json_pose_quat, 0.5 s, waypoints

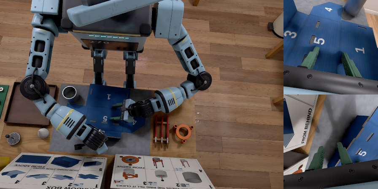R 539 -27 54, -9 3 -100, -83 -56 6, 35. L 371 27 18, -6 -77 -63, -100 8 0, 60. Base. Camera 706 88 1212, -35 7 -94, -3 100 8
{"right": {"position": [0.539, -0.027, 0.054], "rotation": [0.009, 0.881, -0.471, -0.044], "gripper": 0.035}, "left": {"position": [0.371, 0.027, 0.018], "rotation": [0.313, 0.613, -0.664, 0.291], "gripper": 0.060}, "base": [0.000, 0.000, 0.000]}

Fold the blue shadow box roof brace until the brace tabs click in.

{"right": {"position": [0.541, -0.027, 0.057], "rotation": [0.011, 0.785, -0.619, -0.026]}, "left": {"position": [0.371, 0.028, 0.009], "rotation": [0.310, 0.615, -0.666, 0.286]}}
